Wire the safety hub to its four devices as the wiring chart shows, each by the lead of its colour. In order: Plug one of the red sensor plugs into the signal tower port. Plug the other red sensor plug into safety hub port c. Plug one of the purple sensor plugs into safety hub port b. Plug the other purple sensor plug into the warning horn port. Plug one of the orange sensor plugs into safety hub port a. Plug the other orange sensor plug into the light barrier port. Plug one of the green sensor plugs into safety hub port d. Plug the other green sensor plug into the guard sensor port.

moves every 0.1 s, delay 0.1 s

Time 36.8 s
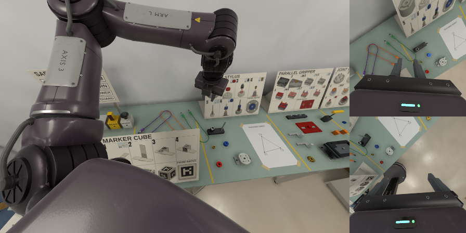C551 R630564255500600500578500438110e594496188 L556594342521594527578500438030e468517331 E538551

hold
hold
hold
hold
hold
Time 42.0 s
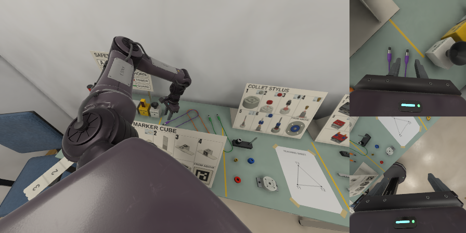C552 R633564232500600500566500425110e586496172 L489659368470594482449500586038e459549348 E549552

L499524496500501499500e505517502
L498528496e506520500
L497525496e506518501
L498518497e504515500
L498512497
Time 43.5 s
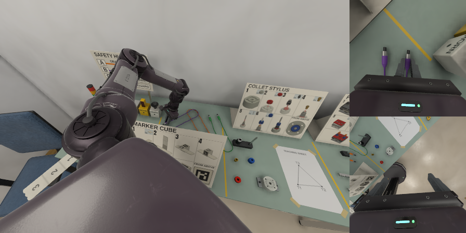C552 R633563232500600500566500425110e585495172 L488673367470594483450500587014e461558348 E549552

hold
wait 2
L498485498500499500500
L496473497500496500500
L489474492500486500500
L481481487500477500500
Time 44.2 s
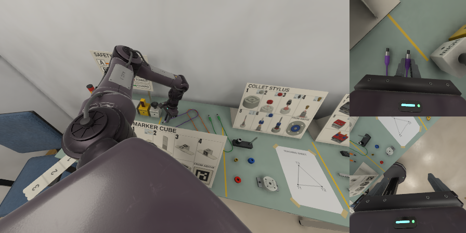C552 R633563232500600500566500425110e585495172 L487665366472594482446500584013e457555348 E549552

L477487485500472500500
L477491485500471500500
L478492485499471500500
L479492486499471500500
L479492486500471500500
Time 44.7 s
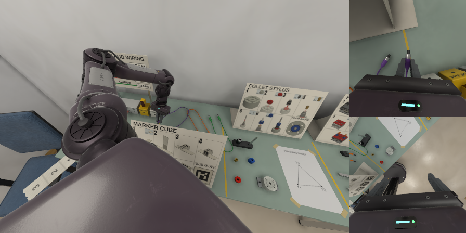C552 R633563232500600500566500425110e586495172 L474659358487594469408500539013e434555340 E549552

L478492485500472501500
L479492485500472500500
L479492486500471500500
R500500498 L479492487500471500500e469499473
L479493487500471500500e472493472
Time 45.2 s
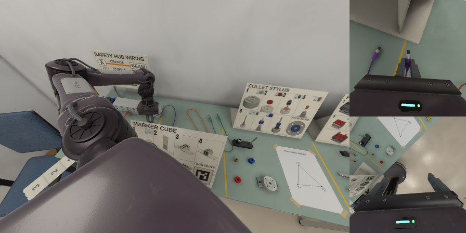C552 R633563232500600500566500425110e586496172 L462655351505594467401500485013e414557326 E549552

L479493489500471500500e475489471
L479493491500471500500e478487471
L479494493500472500500e482488472
L479495495500472500500e483493471
L479496497500471500500e485498470
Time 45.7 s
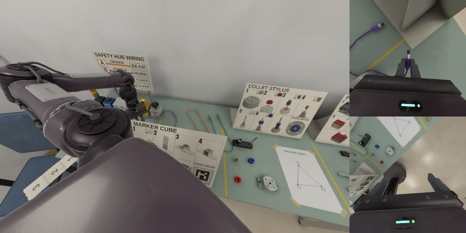C552 R633563232500600500566500425110e586496173 L451652347522594474424500435013e402551309 E549552

L479497499500471500500e486501470
L479497500500471500500
L479498501500471501500
L479499504501471501500
L478500506501471500500e493506474
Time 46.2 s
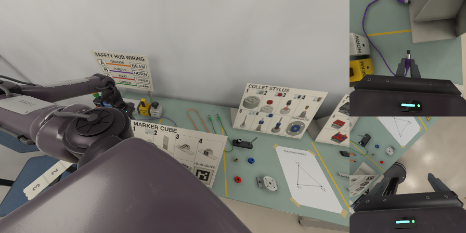C552 R633563232500600500566500425110e586496173 L440652348531594488465499406013e397552296 E549552

Re501500501 L478500508500472500500e495510477
L479501510500472500500
L478502512500471501500
L478502513500471501500
L477504514501471500500
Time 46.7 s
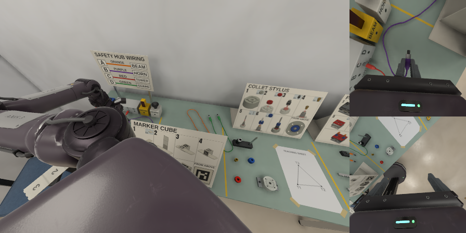C552 R634563232500600500566500425110e587496173 L428653354533594506520499402013e394556284 E549552

L477504516501471500500e499515491
L477504517500471500500e501517492
L477505517500472501500e501512497
L477505517500472501500e500500503
L477505517500471501500e500501504
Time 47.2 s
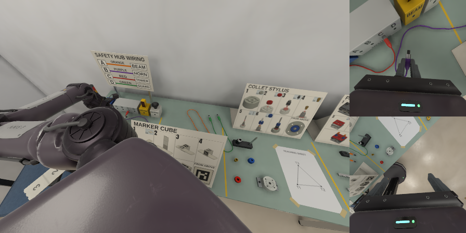C552 R634563232500600500566500425110e587496173 L414656365523594524572499431013e394562280 E549552

L477504517501471501500
L477505516501472500500
L479507516501474500500
L483509517500478500500
L491513516500487501500
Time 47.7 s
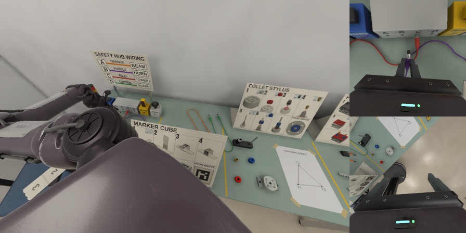C552 R634563232500600500566500425110e586496174 L403659374510594532596500471013e395566282 E549552

L498515514500495501500
L502512509
L502506504
L500502500
hold
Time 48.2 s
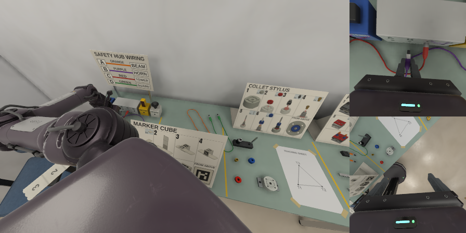C552 R634563232500600500566500425110e586496173 L402665380507594532598500479013e396569288 E549552

L500499499
hold
hold
hold
hold
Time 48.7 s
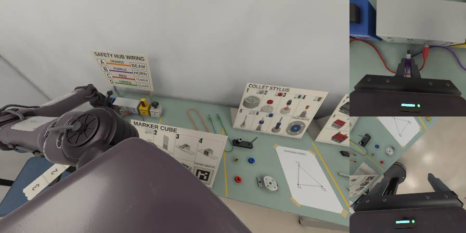C552 R634563232500600500566500425110e586496173 L402665380507594532598500479013e396569289 E549552

L501499499
hold
hold
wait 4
L501498504
L502498510
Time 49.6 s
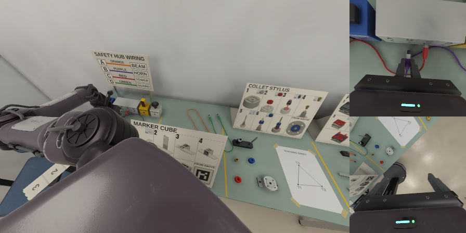C552 R634563232500600500566500425110e586496173 L403665380507594532598500479013e397569290 E549552

L502499511
L502499508
L501499506e503504506
L501498506
L502498507
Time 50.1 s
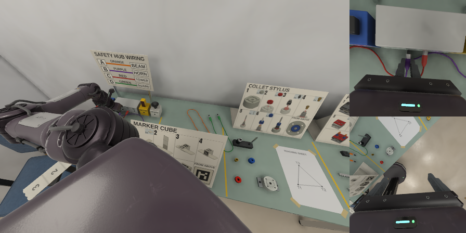C552 R634563232500600500566500425110e586496173 L404666385507594532598500479013e398570294 E549552

L502499509
L502499511
L502499511
L502499511
hold
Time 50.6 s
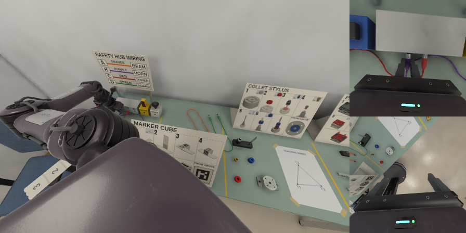C551 R634563232500600500566500425110e586496175 L404666389507595530598500479013e399571300 E549552

hold
hold
L501499505
L501499504501500500500
L501499505500500500500
L501499507
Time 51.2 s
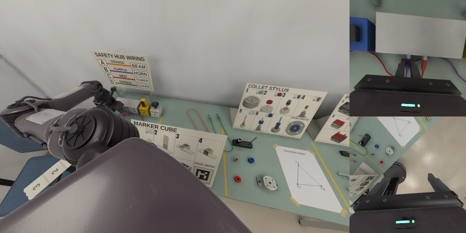C552 R634563232500600500566500425110e587496174 L404666389506595531598500479013e399571300 E549552

hold
hold
hold
L500499502
L499499498
L499499497
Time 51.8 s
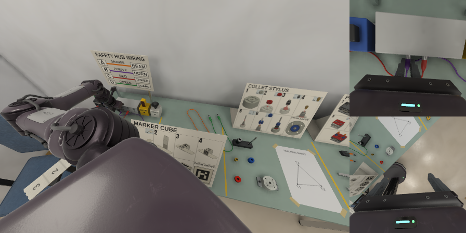C552 R634563232500600500566500425110e587496174 L404666388506595530598500479013e399570299 E549552

hold
L500498497
hold
L500498497500500500517
hold
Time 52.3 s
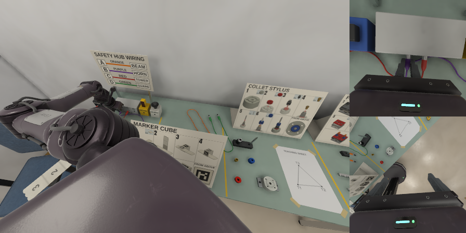C552 R634563232500600500566500425110e587496173 L404666388507595531598500479013e399570297 E549552

hold
hold
hold
hold
L500498499
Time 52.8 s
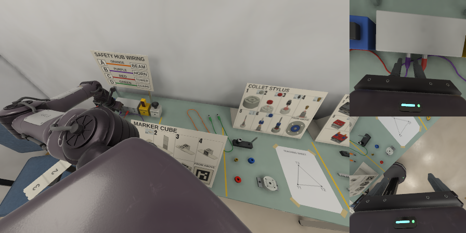C552 R634563232500600500566500425110e586496173 L404665388506595531598500479030e399570298 E549552

L499486495
L501474489500502500508
L512473483500511500500
L526478481500521499500
L533485481501527499500e497494492
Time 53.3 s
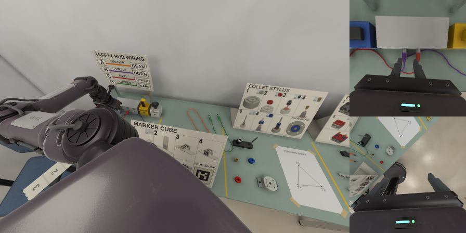C552 R634563232500600500566500425110e587496173 L410655382512595529593500463030e396565291 E549552

L536491482501529499500
L537494482500529499500
L536495482500529500500
L535496481500530500500
L535497480500530499500e501494508
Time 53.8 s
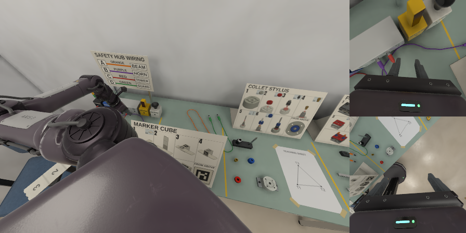C552 R634564232500600500566500425110e587496173 L427652373525595521564500423038e395563290 E549552

L535499481500529499500e502496511
L535501481500529499500e503497515
L535502481500529499500
L534504480500529499500
L534506480500530499500
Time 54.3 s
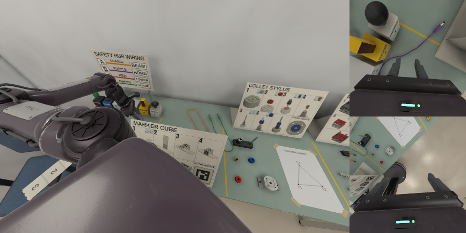C552 R633562232500600500566500425110e586495173 L449652362533594502507500400038e397557298 E549552

L534507480500529499500
L532507481500528499500
L530506482500527499500
L524505485500522500500
L517504489500516500500
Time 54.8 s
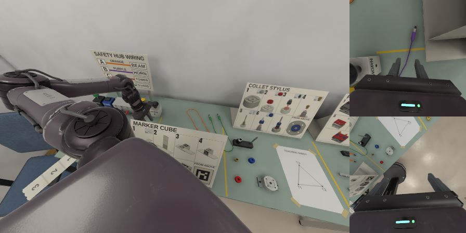C552 R633562232500600500566500425110e586495173 L465656353531594485457500410038e403555311 E549552

L510502493500510500500
L506500496500505500500
hold
L500499498
L500499498500500500500
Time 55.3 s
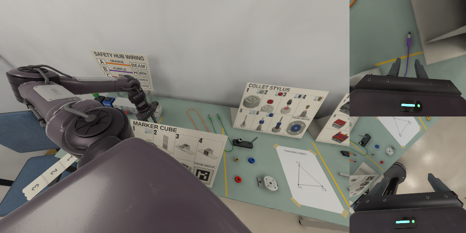C552 R633562232500600500566500425110e586495173 L469657351529594482448500415038e405555315 E549552

L500499499
L501500498500500499500
L510506493499500497500
L519512487497499496500
L526516482496499494500
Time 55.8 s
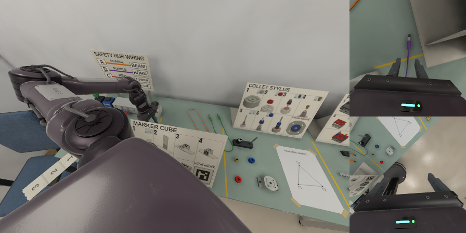C552 R633562232500600500566500425110e586495173 L472659349532593480448500415038e406555315 E549552

L528519480496499493500
L522520484498499495500
L514518490499500497500
L507514494
L503510497
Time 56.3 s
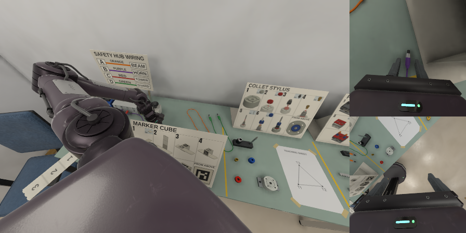C552 R633562232500600500566500425110e586495173 L483669342540589476448500414038e411556323 E549552

L500505498
hold
hold
L500499499500500500462
hold
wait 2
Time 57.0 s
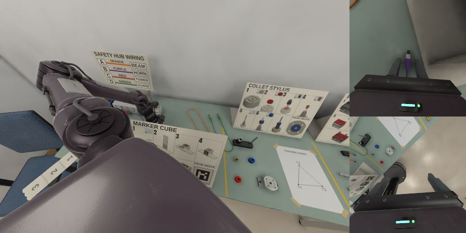C552 R633562232500600500566500425110e586495173 L483672342540589476448500414038e413556325 E549552

hold
hold
hold
hold
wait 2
L500485499500499500500
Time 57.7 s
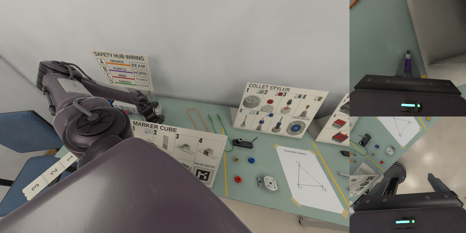C552 R633562232500600500566500425110e586495173 L483672342540589476448500414013e413556325 E549552

L499472500499496500500
L495472502497487502500
L492478505494478503500
L491483508493473503500
L490487509493472502500
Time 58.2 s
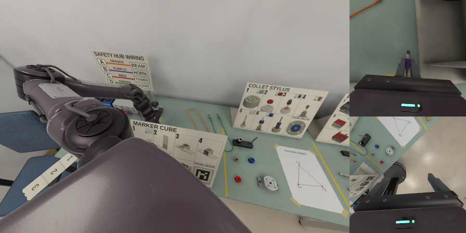C552 R633562232500600500566500425110e586495173 L480659345543588482476491403013e405555315 E549552

L491489508492472501500
L491489508492472501500
L490490508492473500500
L490492508492473498500e490507481
L490494509493472497500
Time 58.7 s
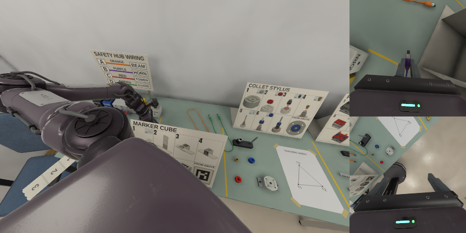C552 R633562232500600500566500425110e586495173 L475654350550586493528476407013e399556304 E549552

L489496509493472497500
L489498509493472496500
L489500510494472495500e494512479
Re499498502 L489502510495472494500
L489504511496472494500
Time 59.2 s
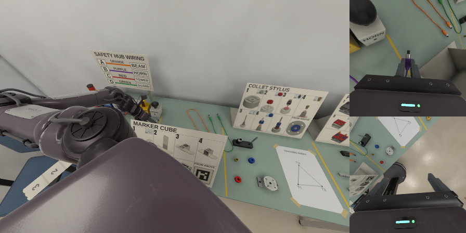C552 R633563232500600500566500425110e586495173 L469654356557582511568461438013e395562291 E549552

L488506510496473494500e497511479
L488507511497473493500e498501487
L489509512498475493500e499497495
L491511513499479494500e500502498
L495514514500487497500
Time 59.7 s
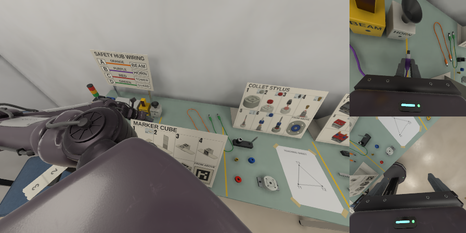C552 R633562232500600500566500425110e586495174 L463659363556576534583449478013e394564285 E549552

L499516514500495499500
L501512510
L501507505
hold
hold
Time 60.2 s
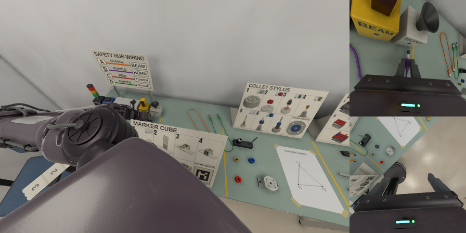C552 R633562232500600500566500425110e585495173 L463665368555575536583448482013e396567289 E549552

L500499498
L500499499500499500500
hold
L500499499
hold
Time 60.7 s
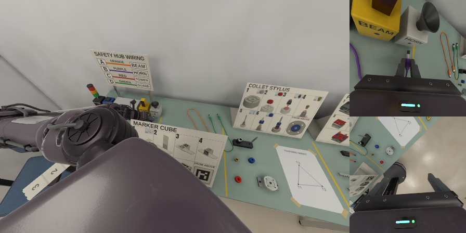C552 R633562232500600500566500425110e585495174 L463665368555576536584448483013e396567289 E549552

hold
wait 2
L501499504
L502498509
L502498510
L501499508
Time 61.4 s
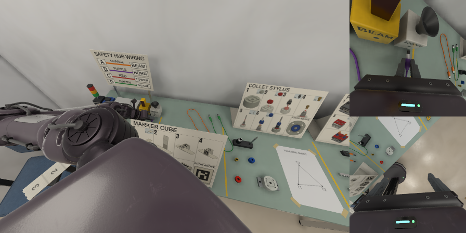C552 R633562232500600500566500425110e585495174 L464665371555575536583448483013e396568292 E549552

L501499506
L501499506
L502499506
L502499508
L502499510501500500500
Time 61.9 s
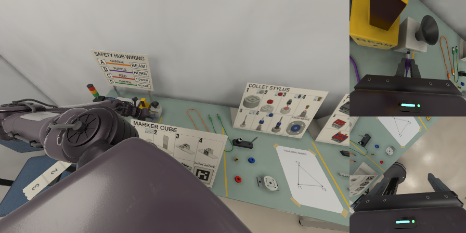C552 R633562232500600500566500425110e586495174 L465665375555576536583448483013e398568296 E549552

L502499511
hold
hold
hold
hold
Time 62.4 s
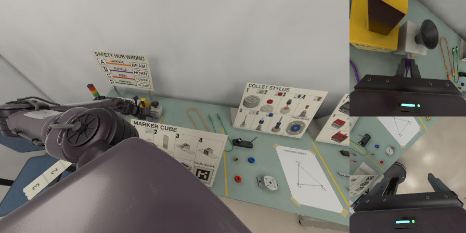C552 R634562232500600500566500425110e586495175 L465665377555576535583448482013e398568297 E549552

L500499501
L500499498
L500499497
hold
hold
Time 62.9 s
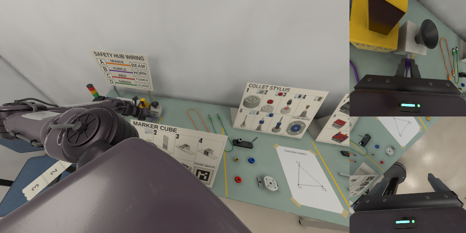C552 R633562232500600500566500425110e586495173 L465665375555575536584448482013e398568295 E549552

hold
L500498498500500500517
hold
hold
hold
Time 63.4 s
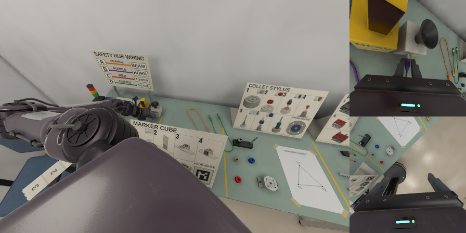C552 R633562232500600500566500425110e585495173 L465664375555575536584448483030e397568295 E549552

L499499498
hold
L498498498
L493489494
L489480489500502500508
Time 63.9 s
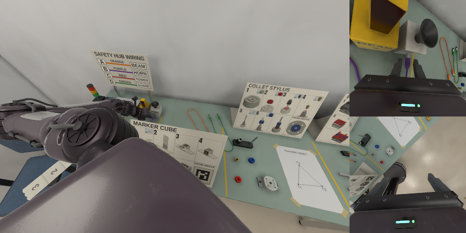C552 R633562232500600500566500425110e585495173 L464664375555575536584448483030e397568295 E549552

L500478484500511502500e496486493
L515481481500521504500e501484512
L526487483500527505500e506486526
L532492485501528506500
L533494486502528506500
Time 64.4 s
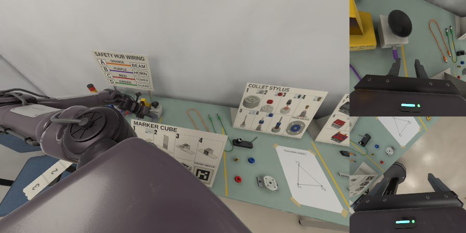C552 R634563232500600500566500425110e586495174 L470655367558579518577453456038e397561296 E549552

L531494485502529505500
L530493485503528505500
L530493485503528505500
L530494486504528504500e520500534
L530495487504528503500e523502531
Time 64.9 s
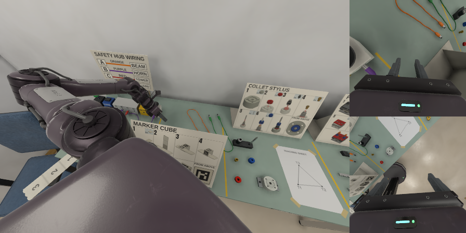C552 R633563232500600500566500425110e586495173 L487652359553585492546463419038e405556314 E549552

L530496487505528503500
L530497487506528503500
L530499486505528502500
L530499487505528502500
L529500488506528501500
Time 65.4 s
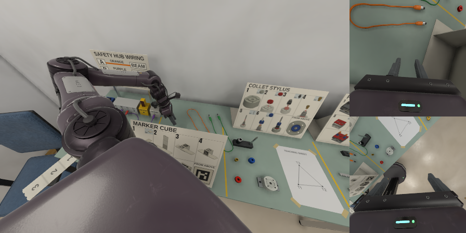C552 R633562232500600500566500425110e585495173 L506651352537589474494475404038e422556333 E549552

L529502488506528500500
L529503488506528499500
L530503488506528499500
L530504488506528498500e542498517
L530504489506528497500e543497516
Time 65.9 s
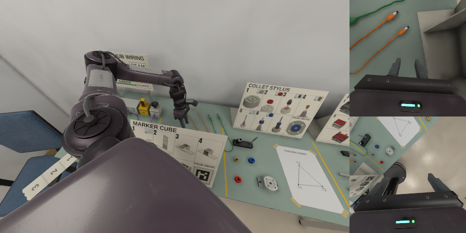C552 R633562232500600500566500425110e585495173 L522653346523592468443486419038e443556344 E549552

L530505490505528497500e545499512
L529505489505527497500e544499509
L528505489504526496500
L527504490503525495500
L522504491503521496500
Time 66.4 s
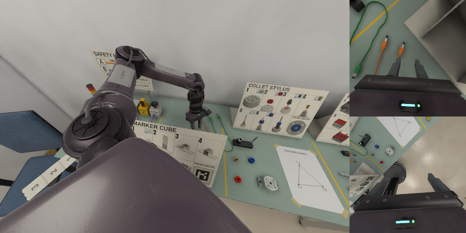C552 R633562232500600500566500425110e584495173 L537655341513593467412495453038e461556348 E549552

L516502494502515497500
L509501496501509498500
L504500498501505499500
L501500499
hold
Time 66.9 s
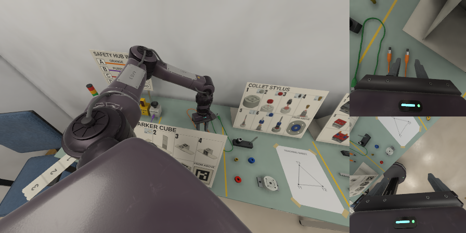C552 R633562231500600500566500425110e584495173 L543657339509594467404500473038e472556348 E549552

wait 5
L498499499
hold
hold
hold
L501512498
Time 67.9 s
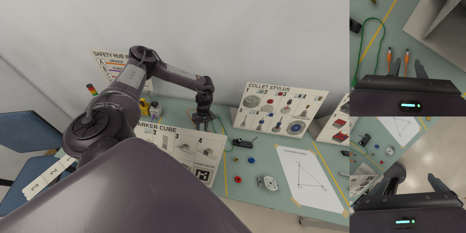C552 R633562232500600500566500425110e584495173 L543657339509594467404500473038e471556348 E549552

L502525496500501500500
L501529494
L501525495500501499500
L500518496
L499512497
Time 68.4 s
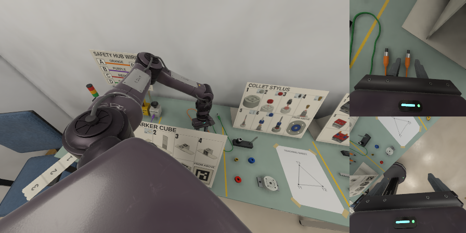C552 R633562232500600500566500425110e584495173 L544669337509594466403500474038e476562348 E549552

hold
L499501499
hold
L499500499500500500462
hold
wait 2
